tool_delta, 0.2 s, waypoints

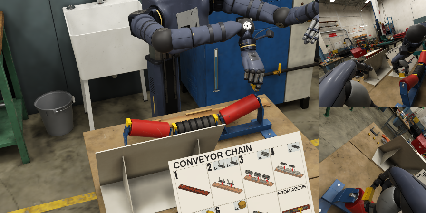R 301 861 1479, -8 100 -1, 27 2 -96, 15, tips 15 26 124, 15 67 125, 6 45 63, -10 43 56, -22 42 51. L 523 743 1606, -56 78 -29, 28 50 82, 96, tips 15 12 123, 21 -106 124, 4 -106 125, -13 -107 122, -28 -104 102. Camera 1079, -4 53 85, 100 7 0

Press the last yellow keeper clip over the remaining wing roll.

R505497512501500502485t501516495i502484495m500500500r500500500l500500500 L500500500
